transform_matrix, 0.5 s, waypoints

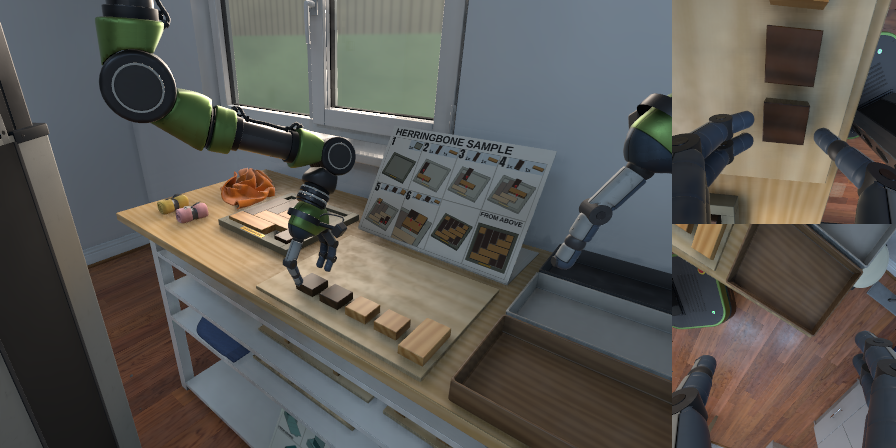R 659 -69 1074, 0 0 -100, 100 0 0, 126, tips 0 -75 146, 12 74 147, -12 74 147. L 287 286 833, 1 2 -100, -61 -79 -3, 56, tips 0 37 145, 12 -36 146, -12 -37 146. Base. Camera 384 -430 1269, -6 91 -42, 100 6 -1
right matrix: 0.000 1.000 -0.003 0.659 1.000 0.000 -0.001 -0.069 -0.001 -0.003 -1.000 1.074; gripper: 0.126; thumb: 0.000 -0.075 0.146; index: 0.012 0.074 0.147; middle: -0.012 0.074 0.147
left matrix: 0.794 -0.608 0.014 0.287 -0.608 -0.794 0.023 0.286 -0.003 -0.027 -1.000 0.833; gripper: 0.056; thumb: 0.000 0.037 0.145; index: 0.012 -0.036 0.146; middle: -0.012 -0.037 0.146
base: 0.000 0.000 0.000

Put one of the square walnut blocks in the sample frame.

right matrix: 0.000 1.000 -0.003 0.659 1.000 0.000 -0.002 -0.069 -0.002 -0.003 -1.000 1.074
left matrix: 0.794 -0.608 0.015 0.286 -0.608 -0.793 0.023 0.287 -0.002 -0.027 -1.000 0.812; gripper: 0.053; thumb: 0.000 0.036 0.145; index: 0.012 -0.035 0.146; middle: -0.012 -0.036 0.146
